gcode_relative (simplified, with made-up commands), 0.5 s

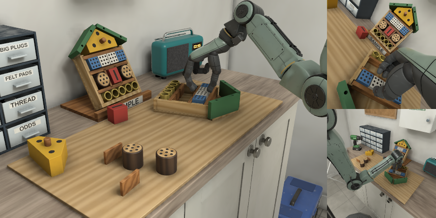R 537 -74 89, 0 3 -100, 93 36 1, 35, tips 19 29 149, 31 83 150, 9 83 150, -13 48 79. Base. Camera -59 805 469, 60 -69 -40, -76 -65 0

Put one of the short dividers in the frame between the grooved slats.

G91 G1 X-28.1 Y94.0 Z21.4 A-0.2 B-0.2 C-2.5 S16.8
M100 (thumb) 0.5 4.9 -0.9
M100 (index) -0.5 -6.0 -0.3
M100 (middle) 0.0 -3.8 -1.5
M100 (ring) 0.0 0.0 -1.1
